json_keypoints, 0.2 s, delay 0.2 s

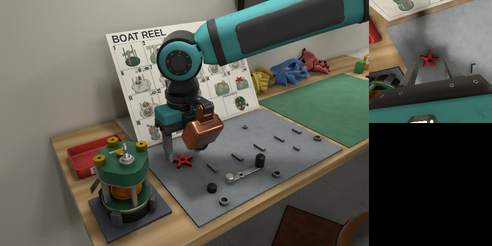R 744 155 31, 0 0 -100, -67 -75 0, 63. Camera 579 667 409, 26 -83 -49, -96 -29 -2
{"arm": {"points": [744.6, 155.4, 150.9, 772.3, 186.2, 30.8, 716.7, 124.0, 31.0]}}

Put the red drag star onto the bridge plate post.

{"arm": {"points": [743.1, 154.7, 135.5, 769.8, 183.9, 15.4, 716.1, 124.8, 15.7]}}
